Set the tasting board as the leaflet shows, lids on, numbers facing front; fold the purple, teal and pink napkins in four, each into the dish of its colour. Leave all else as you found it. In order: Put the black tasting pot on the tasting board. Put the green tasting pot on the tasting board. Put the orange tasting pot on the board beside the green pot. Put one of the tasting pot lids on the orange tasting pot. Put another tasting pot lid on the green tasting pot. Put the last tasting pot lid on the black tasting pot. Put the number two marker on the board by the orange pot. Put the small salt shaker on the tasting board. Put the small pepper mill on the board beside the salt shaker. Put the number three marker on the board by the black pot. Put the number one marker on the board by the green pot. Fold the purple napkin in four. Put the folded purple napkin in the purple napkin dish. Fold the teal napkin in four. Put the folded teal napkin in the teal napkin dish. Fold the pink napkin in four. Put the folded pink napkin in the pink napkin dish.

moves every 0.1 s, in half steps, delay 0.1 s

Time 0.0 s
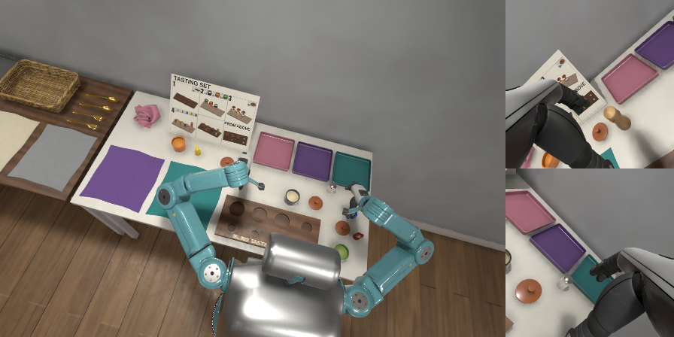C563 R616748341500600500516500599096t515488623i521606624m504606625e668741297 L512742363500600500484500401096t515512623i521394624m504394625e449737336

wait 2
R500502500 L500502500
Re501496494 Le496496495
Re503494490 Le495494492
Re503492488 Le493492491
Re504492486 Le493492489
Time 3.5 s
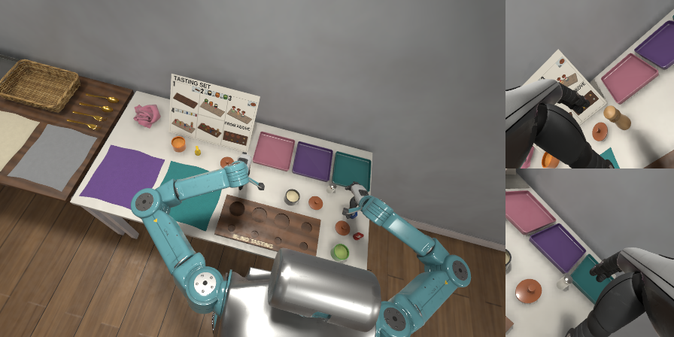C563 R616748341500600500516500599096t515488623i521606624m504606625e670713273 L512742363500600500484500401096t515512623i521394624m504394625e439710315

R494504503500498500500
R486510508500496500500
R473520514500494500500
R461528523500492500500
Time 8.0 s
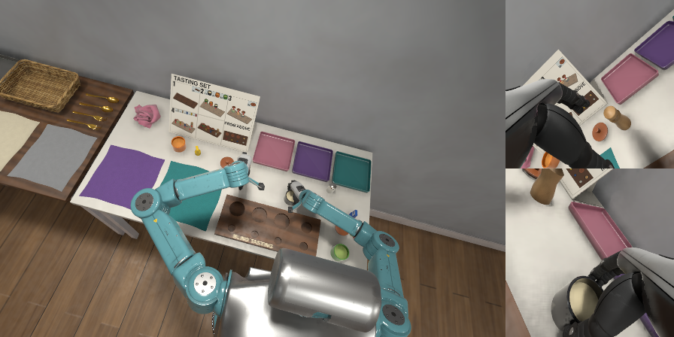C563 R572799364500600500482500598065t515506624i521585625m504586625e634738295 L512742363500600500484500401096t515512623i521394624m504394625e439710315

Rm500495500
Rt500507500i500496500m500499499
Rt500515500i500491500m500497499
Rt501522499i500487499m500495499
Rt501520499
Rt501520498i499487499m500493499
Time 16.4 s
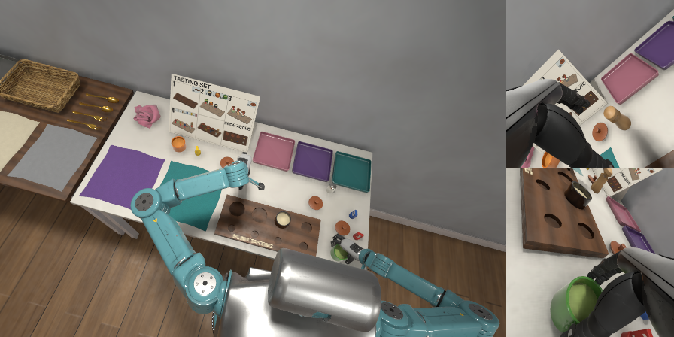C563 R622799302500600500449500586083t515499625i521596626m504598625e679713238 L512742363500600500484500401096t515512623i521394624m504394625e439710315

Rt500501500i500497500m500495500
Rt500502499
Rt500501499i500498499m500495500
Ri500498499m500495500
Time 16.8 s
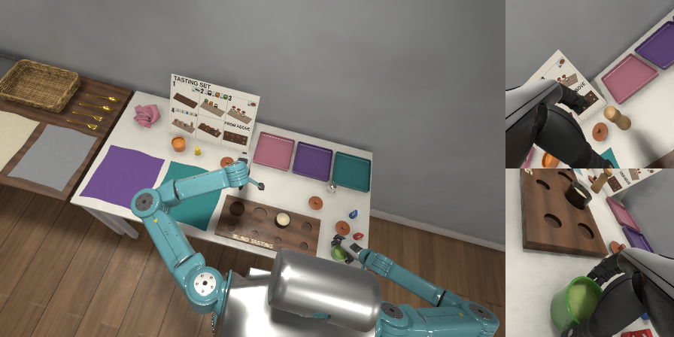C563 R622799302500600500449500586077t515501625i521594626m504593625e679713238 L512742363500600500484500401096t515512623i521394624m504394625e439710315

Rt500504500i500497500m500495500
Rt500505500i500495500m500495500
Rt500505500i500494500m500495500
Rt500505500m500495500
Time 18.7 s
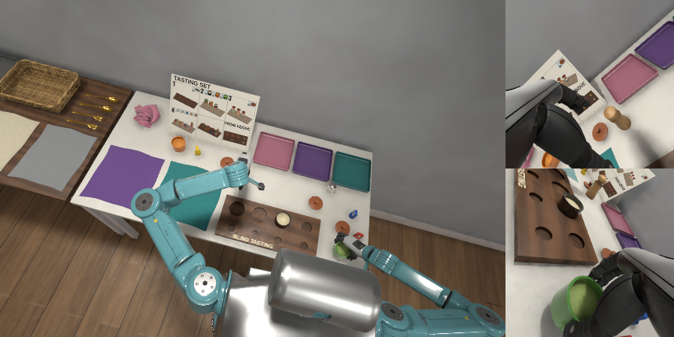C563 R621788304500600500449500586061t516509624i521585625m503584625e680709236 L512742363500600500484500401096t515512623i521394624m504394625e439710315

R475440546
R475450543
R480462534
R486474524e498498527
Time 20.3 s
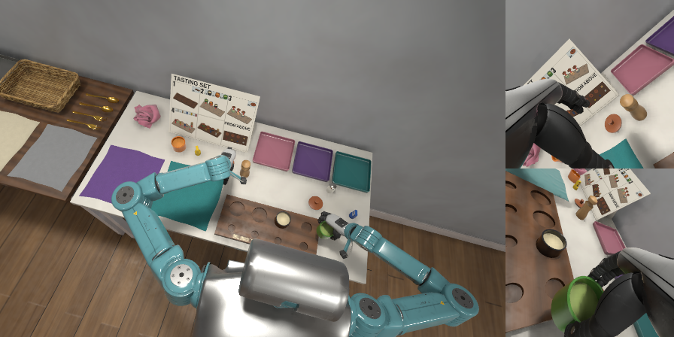C563 R597773321500600500449500586061t514509624i521585625m504584625e664710250 L494742369500600500483500401096t515512623i521394624m504394625e424710320

B508560499
B507559499
B507554499
B506546500
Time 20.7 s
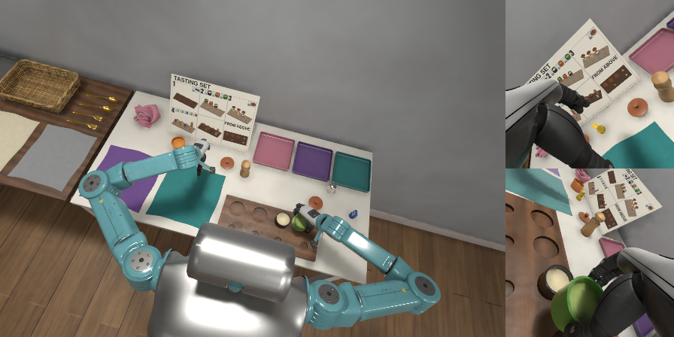C563 R572773328500600500449500586061t515508624i521585625m504584625e638710257 L469742376500600500483500401096t515512623i521394624m504394625e399710328

B504535500
B503523500
B502511500
hold
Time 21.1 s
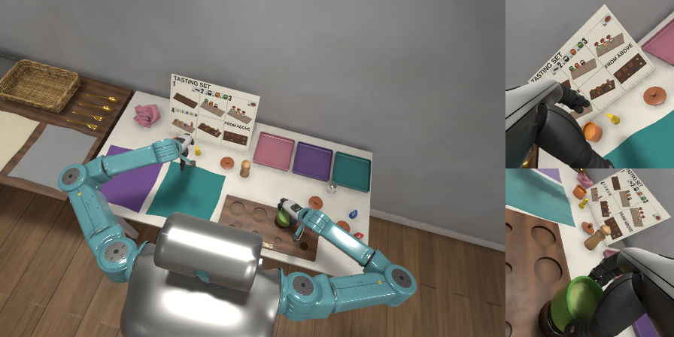C563 R558773332500600500449500586061t515508624i521585625m504584625e623710262 L455742381501600500483500401096t515512623i521394624m504394625e383710332

hold
hold
hold
hold
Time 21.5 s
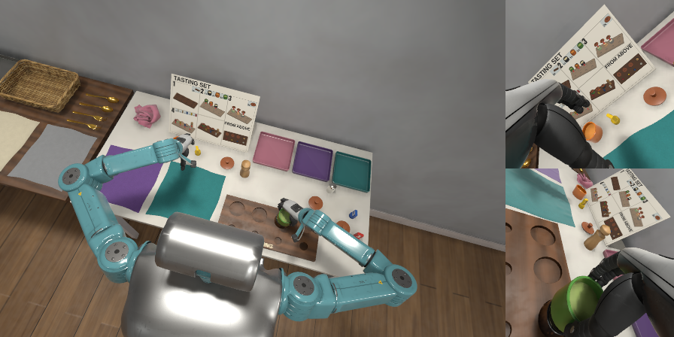C563 R559773332500600500449500586061t515508624i521585625m504584625e622710262 L456742380500600500483500401096t515512623i521394624m504394625e383710333

hold
hold
R495498501 L497504505
R485498505 L492510514500498500500
R472500509 L485518529500494500500
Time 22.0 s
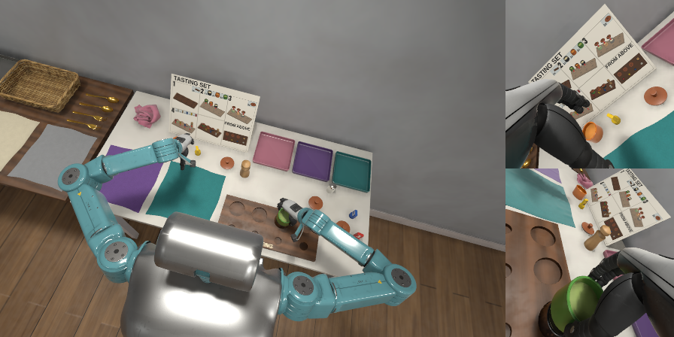C563 R558773332500600500449500586061t515508624i521585625m504584625e622710263 L455743381500600500483500401096t515512623i521394624m504394625e383710333

R458500512 L480526542500492500500
R443498518 L475534557500490500500
R431498522 L468540569500488500500
R425500525 L464546576500488500500
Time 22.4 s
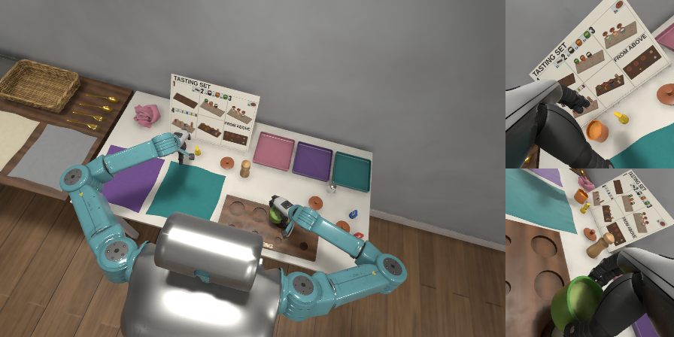C563 R548773335500600500449500586061t515508624i521585625m504584625e620714271 L450749391500600500490500401096t515512623i521394624m504394625e383712333

R423500524 L461548577502488501500
R423498524 L463548578502486501500
R423498524e451526575 L464548576502486501500
R423500524e448522572 L463546578503486499500
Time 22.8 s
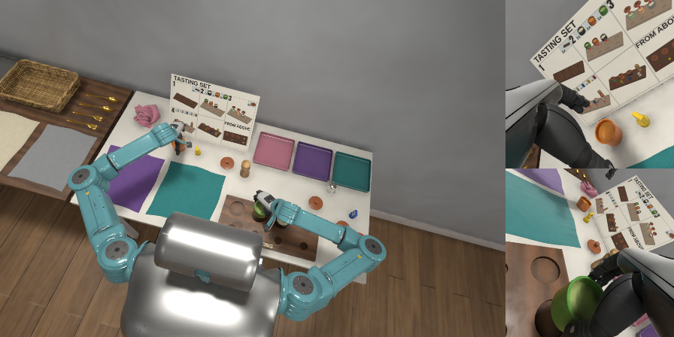C563 R531773341500600500449500586061t515508624i521585625m504584625e612722287 L443759407500600499499499400096t515512623i521394624m504394625e386716334

R426504523 L464548576503486499500t500499500i500501500
R433512519 L468550567502488501500m500501500
R444522516 L475550555502492501500t500498501i500502501m500503500
R457536514 L484550539503494499500t500498501i500502501
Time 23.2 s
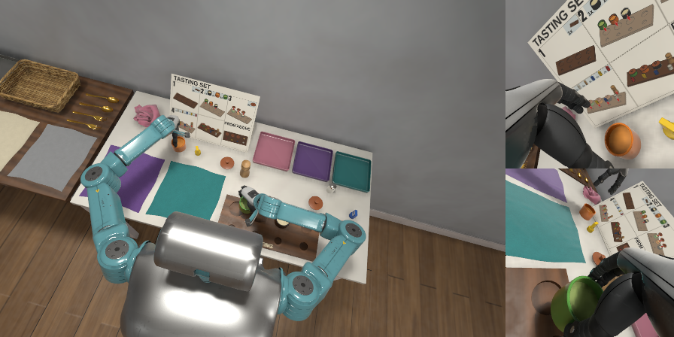C563 R517775345500600500449500586061t515508624i521585625m504584625e600727300 L435769422500600499508499400096t515511623i521396624m504394625e394719338

R466548510 L489550526t500496501i500504501e523512509
R475552506 L495548516t500495501
R484550504 L497544510t500491502i500505501m500502500
R489538503 L499534506t500498500i500501500m500501500
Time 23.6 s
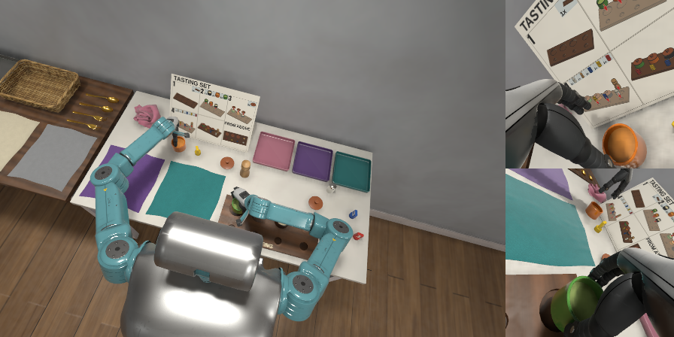C563 R510785347500600500449500586061t515508624i521585625m504584625e593734303 L433779427500600500510500400094t515507624i521400626m504397625e399722340

R494524503 L498520503t500495501i500504501m500503500
L501508503t500503499i500500499
Lt500500501i500501500
Lt500494501i500504500m500503500
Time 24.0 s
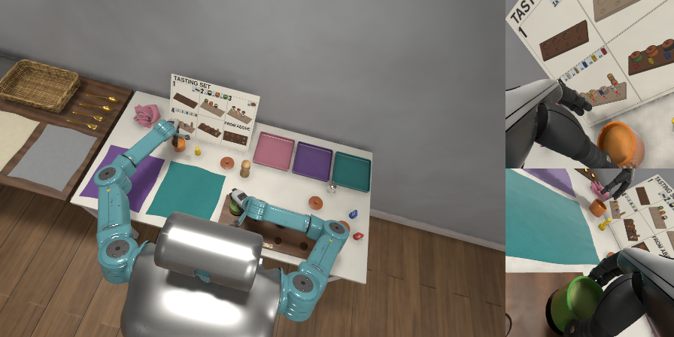C563 R509790348500600500449500586061t515508624i521585625m504584625e591737303 L433783428500600500510500400087t516503626i521403626m504399625e401724340

R500500500 Lt500503499i500499500m500501500
Lt500498500i500502500m500502500
L498504499t499505498i500497499m499500500
R500502500 L500512500t500502499m499500500
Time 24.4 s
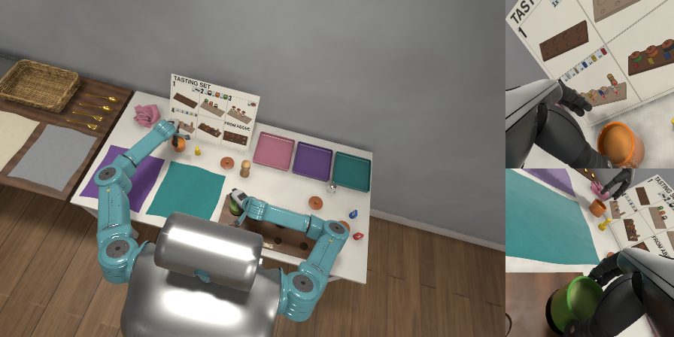C563 R509790348500600500449500586061t515508624i521585625m504584625e591737303 L433783428500600500510500400085t516503625i521404626m504401625e401724340

R500508500 L500524500t500502499m500501500
R500514500 L501540498
R500518500 L498550499t500499500i500501500
R498518499e498502499 L500554500
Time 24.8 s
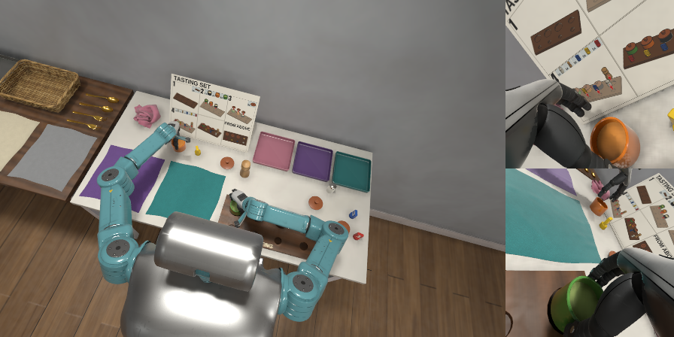C563 R509792348500600500449500586061t515508624i521585625m504584625e590738302 L433790428500600500510500400088t515505624i521402625m504402625e403726339

R500516500 L501546498t500499500m500501500
R500510500 L501532498
L498518499
R500502500
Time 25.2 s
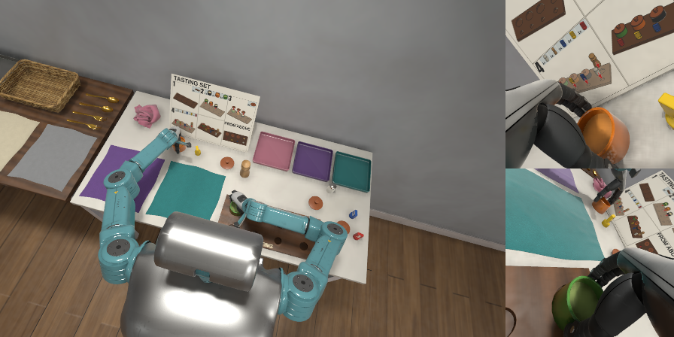C563 R509795347500600500449500586061t515508624i521585625m504584625e590739302 L433798428500600500510500400086t515503624i521403625m504403625e406730339

hold
hold
Rt501510500i499494500m501496500 Lt500494500i500506500m500505500
Rt499500500i500499500m500499500
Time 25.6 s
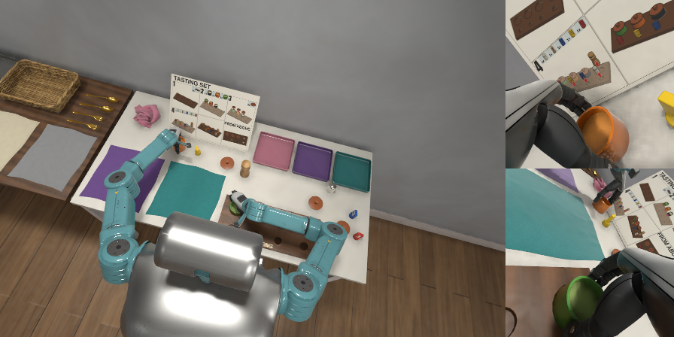C563 R509796348500600500449500586061t515508624i521585625m504584625e590739302 L433799428500600500510500400086t515503624i521403625m504403625e407730339

Rt500499500i500501500m500501500 Li500506500m500505500
Rt500499500i500502500m500502500 Lt500495500i500506500m500505500
Rt500499500i500503500m500503500 Lt500495500i500506500m500505500
Rt500498500i500503500m500503500 Lt500495500i500506500m500505500
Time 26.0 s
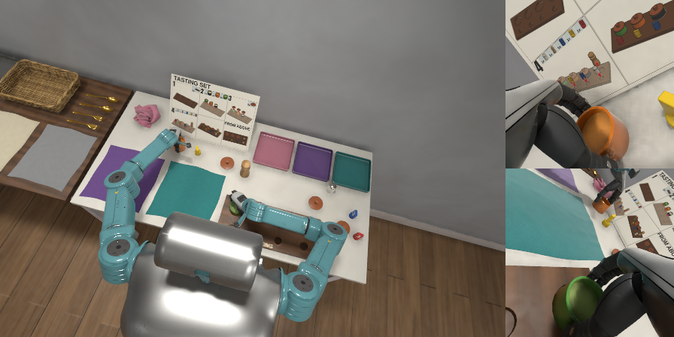C563 R509795348500600500449500586065t515506624i522587625m504586625e590739302 L433799428500600500510500400071t515496624i521411625m504410625e407730339

Rt500492500i500508500m500508500 Lt500495500i500501500m500505500
Rt500489500i500510500m500511500 Lt500495500m500505500
Rt500491500 Lt499500500m500505500
Rt500496500 Lt500501500m500501500
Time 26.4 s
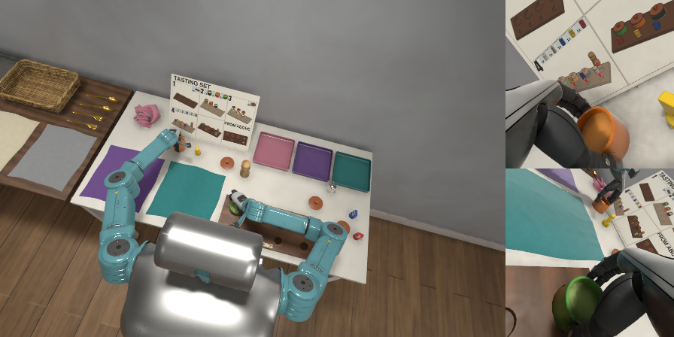C563 R509795348500600500449500586084t515497625i522596625m504595625e590739302 L433799428500600500510500400064t515492624i521413625m504415625e407730339

Lt500493500i500506500m500502500
Lt501484499i500510500m500503499
Lt501479498i500513499m500506499
hold
Lt501480498i499514499m500507499
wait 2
R500492500 L500492500
R500484500 L500480500
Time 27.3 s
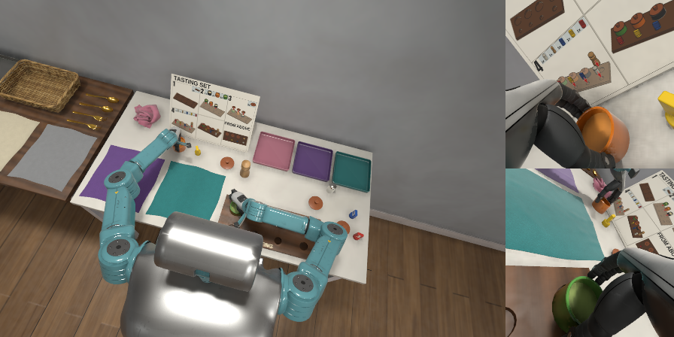C563 R509795348500600500449500586088t515495624i522598625m504598625e590739302 L433799428500600500510500400060t515491624i521415625m504416625e407730339

R500468500 L500458500
R500454500 L499440497
R503438499 L503420495
R509430501t500501500i499499500m500499500 L508410491e468460502
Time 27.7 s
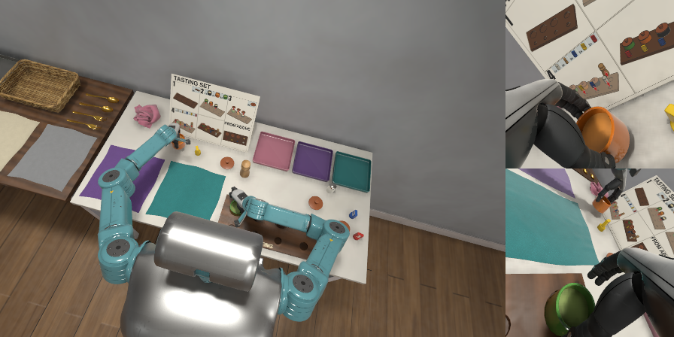C563 R509788348500600500449500586088t515495625i522598625m504598625e591737303 L433789427500600500510500400060t515491624i521415625m504416625e403728339

R528436503500502500500t500504501i499497501 L527418474500506500500
R548452505500504500500t500502500i500498500m500498500 L550440455497510501500
R560474508500504500500t500502500i500498500m500499500 L567468442497514501500
R567490509498506499500t500506501i500496500m500498500e546472469 L575490435500516500500
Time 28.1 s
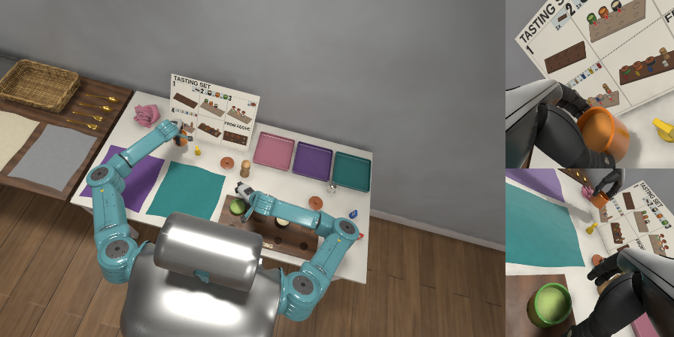C563 R516776348500600501451499587083t515498625i521595626m504597625e596730303 L440774421500600500505500400060t515491624i521415625m504416625e397721338

R571498509498506499500t500502500i500499500m500497500e545474464 L580502431498516499500
R572502508500506500500t500503500i500498500m500498500e543478458 L579502433498516499500
R574502509500506500500t500497499m500498500 L579500433498516499500
R574502509500506500500t500501499i500497500m500496500 L579502433500516500500e518508506
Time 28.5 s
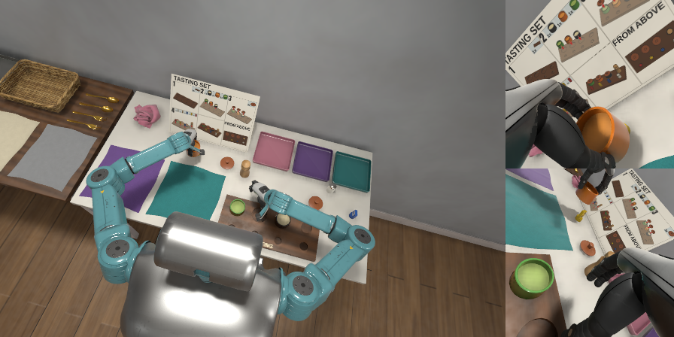C563 R531775350500600500454500589078t515501625i521593626m504594625e605725295 L457774407500600501493501400060t515491624i521415625m504416625e396723338

R573502511500506500500t500499500i501500500m500499500 L579500433500516500500e523506509
R574502509500506500500t500506500i500496500m500498500 L579500433499516502500e529508510
R574502509500506500500t500503500i500498500m500497500 L579500433497516501500e534512509
R574502509500506500500i500499500m500499500 L579502433498516499500e539512509
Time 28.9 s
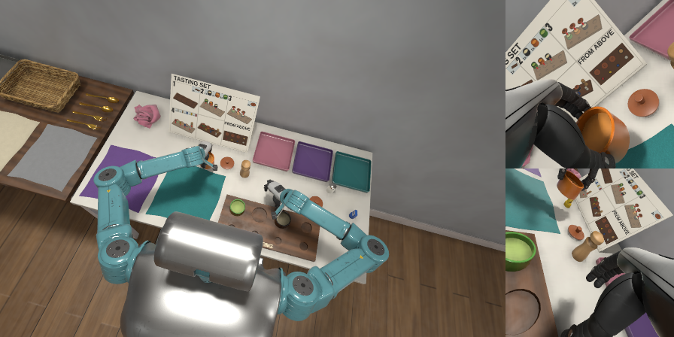C563 R546776352500600500458500591074t515502625i521590626m504592625e613720286 L474774393499600501482500402060t515491624i521415625m504416625e400725339

R572502508500506500500t500508500i500495500m500496500 L579502433500516500500
R571502509500506500500t500503500i500496500m500496500 L579500433500516500500
R573502511500506500500t500503500i500498500m500498500 L579500433498516499500
R574502509500506500500t500508500i500495500m500496500 L579500433498516499500
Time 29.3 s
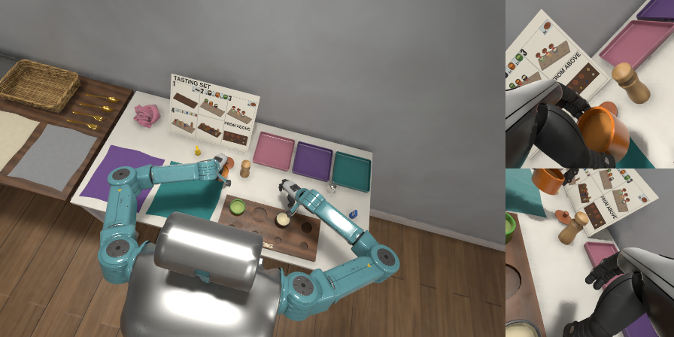C563 R561776354500600500462500593064t516508625i521586626m504588625e617716278 L490774379500600500471500404060t515491624i521415625m504416625e409728341

R574502509500506500500t500499500i500501500m500499500 L579500433500516500500e559510507
R574502509500506500500t500504500i500497500m500498500 L579500433500516500500e563506507
R574502509500506500500t500499500m500498500 L578500435500516500500e566508502
R572502508500506500500t500502500m500499500 L578502435500516500500e568510499
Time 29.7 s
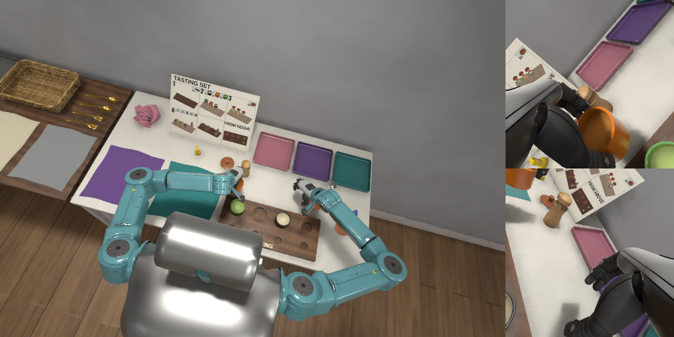C563 R577777356500600500466500594060t515511625i521584626m504586625e619713272 L507774365500600500460500408060t515491624i521415625m504416625e422731342

R572502508500506500500t500508499i500495499m500497499 L577502432500516500500e570508495
R571502509500506500500t500503500i500497500m500495500 L577502432500516500500e572506492
R569504508501506498500t500503500i500497500m500498500 L575502435498514499500
R561510506501506498500t500505500i500495500m500496500 L570510441498514499500
